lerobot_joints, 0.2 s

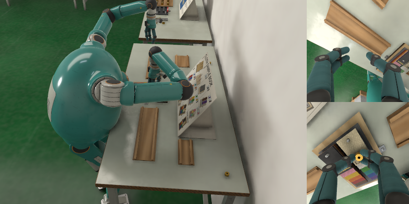R joints 99 31 -64 114 87 -99 -114, 353 26 911, -1 1 -100, -81 -59 0, 9, tips 0 -13 145, 12 13 146, -12 12 145. L joints 80 89 -35 102 -79 109 -46, 449 380 1042, 0 0 -100, 13 -99 0, 40, tips 0 29 145, 12 -28 146, -12 -28 146. Torso joints 430. Base. Camera -58 -1113 1813, 26 72 -64, 94 -33 1
{"right_j1.pos": 99.0, "right_j2.pos": 31.4, "right_j3.pos": -64.3, "right_j4.pos": 114.1, "right_j5.pos": 86.6, "right_j6.pos": -98.8, "right_j7.pos": -114.0, "right_grip.pos": 7, "right_thumb_x.pos": 0.0, "right_thumb_y.pos": -13.1, "right_thumb_z.pos": 144.5, "right_index_x.pos": 11.5, "right_index_y.pos": 13.0, "right_index_z.pos": 145.6, "right_middle_x.pos": -11.5, "right_middle_y.pos": 12.5, "right_middle_z.pos": 145.2, "left_j1.pos": 79.8, "left_j2.pos": 89.2, "left_j3.pos": -35.1, "left_j4.pos": 102.2, "left_j5.pos": -78.5, "left_j6.pos": 108.8, "left_j7.pos": -45.9, "left_grip.pos": 32, "left_thumb_x.pos": 0.0, "left_thumb_y.pos": 29.2, "left_thumb_z.pos": 145.5, "left_index_x.pos": 11.5, "left_index_y.pos": -27.8, "left_index_z.pos": 146.4, "left_middle_x.pos": -11.5, "left_middle_y.pos": -27.8, "left_middle_z.pos": 146.5, "t1.pos": 429.9, "forward.pos": 0.0, "left.pos": 0.0, "turn_left.pos": 0.0}

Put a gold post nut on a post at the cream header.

{"right_j1.pos": 98.3, "right_j2.pos": 31.5, "right_j3.pos": -63.9, "right_j4.pos": 114.4, "right_j5.pos": 86.1, "right_j6.pos": -99.2, "right_j7.pos": -88.3, "right_grip.pos": 0, "right_thumb_x.pos": 0.0, "right_thumb_y.pos": -5.3, "right_thumb_z.pos": 141.6, "right_index_x.pos": 11.5, "right_index_y.pos": 7.7, "right_index_z.pos": 143.5, "right_middle_x.pos": -11.5, "right_middle_y.pos": 6.8, "right_middle_z.pos": 143.3, "left_j1.pos": 79.8, "left_j2.pos": 89.2, "left_j3.pos": -35.2, "left_j4.pos": 102.2, "left_j5.pos": -78.6, "left_j6.pos": 108.8, "left_j7.pos": -45.9, "left_grip.pos": 31, "left_thumb_x.pos": 0.0, "left_thumb_y.pos": 28.7, "left_thumb_z.pos": 146.0, "left_index_x.pos": 11.5, "left_index_y.pos": -27.4, "left_index_z.pos": 146.3, "left_middle_x.pos": -11.5, "left_middle_y.pos": -28.0, "left_middle_z.pos": 146.4, "t1.pos": 430.2, "forward.pos": 0.0, "left.pos": 0.1, "turn_left.pos": 0.0}
